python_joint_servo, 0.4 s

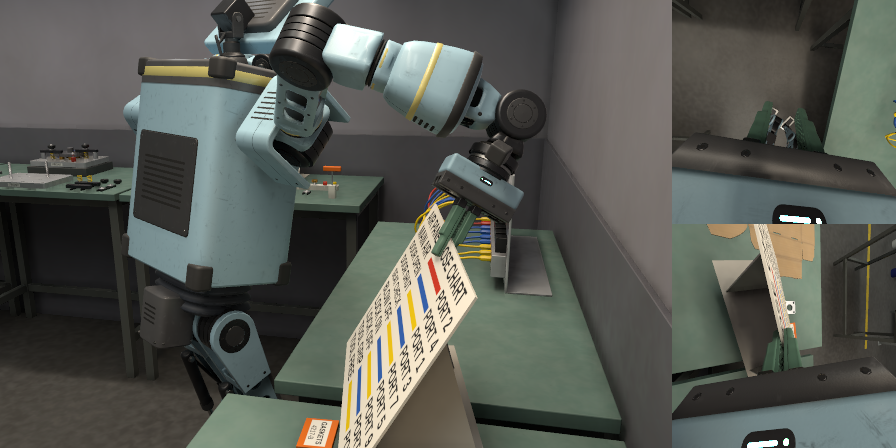R joints 59 141 -82 95 -78 97 -96, -102 -698 319, -55 13 -82, -60 62 50, 3. L joints 131 62 -97 127 -79 97 -89, 364 284 354, 17 10 -98, 44 -90 -1, 32. Torso joints 502. Base. Camera -763 -1194 577, 66 71 -26, 73 -68 -1
right.servo_j([1.029, 2.455, -1.439, 1.656, -1.363, 1.689, -1.676])
right.gripper.move(0.003)
left.servo_j([2.280, 1.075, -1.694, 2.225, -1.380, 1.700, -1.557])
left.gripper.move(0.032)
torso.move(0.502)
base.move(0.000, 0.000, 0.000)

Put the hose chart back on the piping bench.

right.servo_j([1.023, 2.442, -1.435, 1.645, -1.361, 1.697, -1.677])
right.gripper.move(0.000)
left.servo_j([2.276, 1.062, -1.696, 2.214, -1.382, 1.699, -1.556])
base.move(-0.042, 0.032, 0.113)
